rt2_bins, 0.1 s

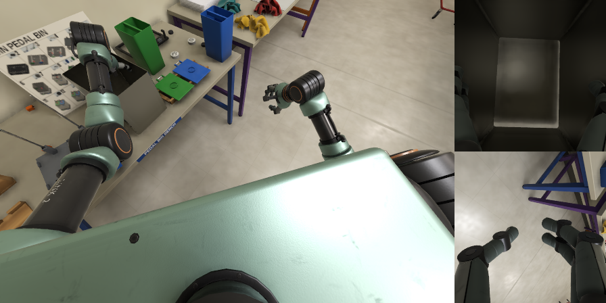R 520 -330 128, 57 0 -82, 82 0 57, 32, tips 0 -25 146, 12 24 147, -12 24 146. L 757 299 177, 38 32 -87, 65 -76 0, 126, tips 0 86 136, 12 -91 138, -12 -91 138. Base. Camera 114 -17 639, 40 -11 -91, -27 -96 0

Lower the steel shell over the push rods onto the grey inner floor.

0 128 128 128 128 128 128 191 128 128 128 128 128 128 128 128 128 128 128 128 128 128 128 0 128 128 128 128 129 130 128 132 132 128 128 128
